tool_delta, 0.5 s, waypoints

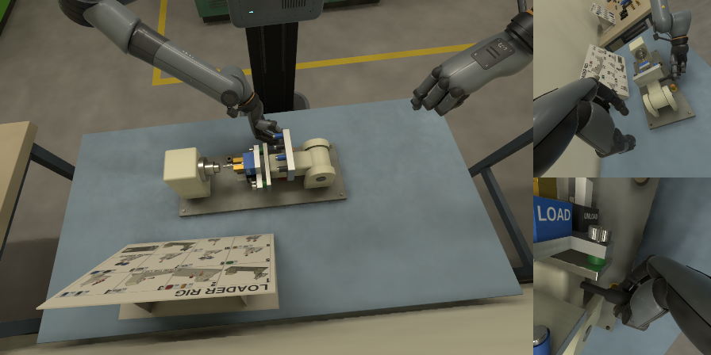R 15 681 420, 89 26 -37, -29 96 -2, 0, tips 15 36 122, 24 56 123, 6 46 119, -14 42 56. L 290 409 321, 0 100 0, 94 0 35, 19, tips 16 -22 124, 26 -71 125, 6 -44 75, -13 -40 66. Base. Camera 752, -5 92 40, 100 5 0

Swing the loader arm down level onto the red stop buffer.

R502510496504500502501t505524490i498482491m500494496r500500500 L500498500501500499500t500500500i499500500m500500500r500500500 B500500500
